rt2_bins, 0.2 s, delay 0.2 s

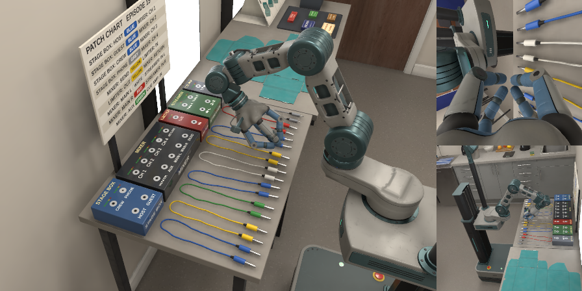R 421 -59 939, -74 2 -67, 45 -72 -52, 18, tips 0 -20 154, 16 0 153, 0 16 153, -17 0 153. Base. Camera 286 845 1758, 24 -69 -68, -94 -35 2

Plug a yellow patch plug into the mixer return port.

0 128 128 128 128 128 128 198 128 128 128 128 128 128 128 128 128 128 128 128 128 128 128
